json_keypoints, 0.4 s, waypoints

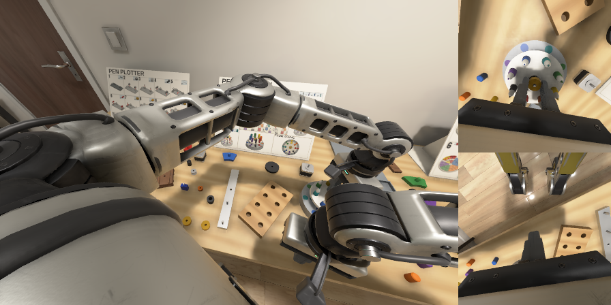R 255 -16 885, 0 0 -100, -24 97 0, 0. L 486 -39 860, 0 0 -100, 75 66 0, 24. Base. Head 40 45. Camera 102 52 1270, 54 45 -71, 64 -77 0
{"right": {"points": [254.6, -16.2, 1004.6, 257.4, -26.0, 884.6, 252.5, -6.6, 884.6]}, "left": {"points": [486.4, -38.5, 979.8, 502.8, -24.2, 859.8, 469.7, -53.2, 859.9]}, "base": [0.0, 0.0, 0.000], "head": [0.697, 0.786]}

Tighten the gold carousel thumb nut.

{"right": {"points": [254.7, -16.2, 1004.8, 257.6, -26.2, 884.8, 252.6, -6.4, 884.8]}, "left": {"points": [486.3, -38.5, 979.8, 508.1, -18.9, 859.8, 464.4, -58.6, 859.9]}}
